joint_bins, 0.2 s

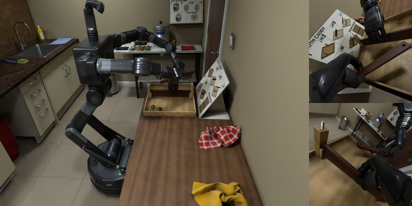R joints 94 9 -122 67 -29 42 107, 484 58 69, -4 3 -100, -15 99 4, 4, tips 16 35 124, 23 54 125, 5 54 125, -12 51 121, -26 50 108. L joints 91 56 -104 90 104 -40 -23, 528 246 112, 0 -1 -100, -65 76 -1, 18, tips 15 -33 123, 24 -66 125, 6 -67 126, -10 -43 56, -22 -42 51. Torso joints 328. Base. Camera 540 -1289 833, -11 84 -54, 99 11 -4

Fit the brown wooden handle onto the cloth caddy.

126 128 128 127 128 128 127 0 128 128 128 128 128 128 128 128 128 128 128 128 128 128 128 128 128 128 128 128 128 128 9 128 128 128 128 128 128 128 128 128 128 128 128 128 128 128 128 128 128 128
